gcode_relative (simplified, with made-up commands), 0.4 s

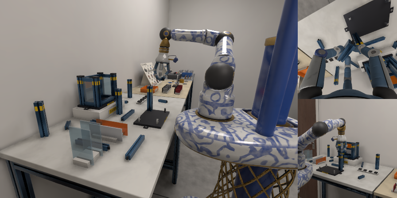R 308 -295 223, 9 1 -100, 90 43 9, 26, tips 0 -19 146, 19 12 146, -19 12 146. Base. Camera 284 653 355, 10 -96 -28, -99 -10 1

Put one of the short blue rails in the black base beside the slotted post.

G91 G1 X8.2 Y42.1 Z16.4 A-4.0 B0.0 C33.0 S11.4
